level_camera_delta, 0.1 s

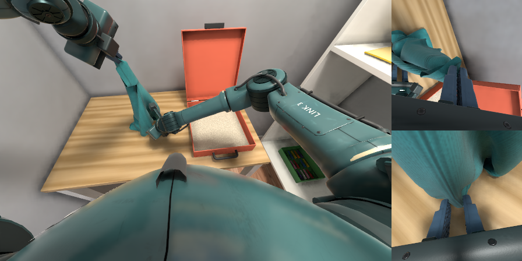R -204 497 380, -58 72 39, 55 0 83, 20. L -231 173 396, -9 72 69, 45 -59 68, 3. Base. Camera 535, 0 80 60, 100 0 0

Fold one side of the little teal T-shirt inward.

R511500490500499500500 L512500490498500500497 B500500500
